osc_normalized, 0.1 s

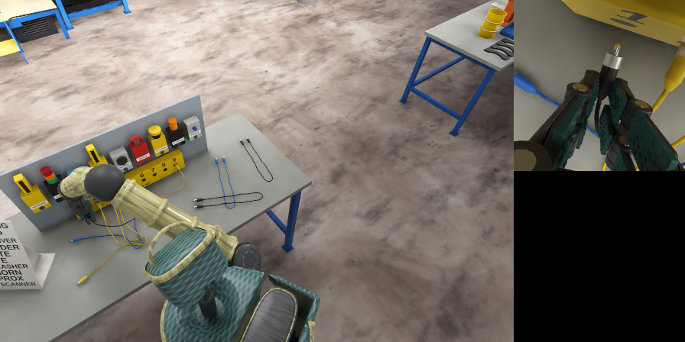R 856 -210 75, 2 -1 -100, -48 -88 0, 13. Base. Camera -204 239 1433, 27 -59 -76, -90 -43 1

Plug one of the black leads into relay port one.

[-0.001, 0.002, -0.004, 0.000, 0.000, 0.000, 1.00, -0.001, 0.000, 0.001]
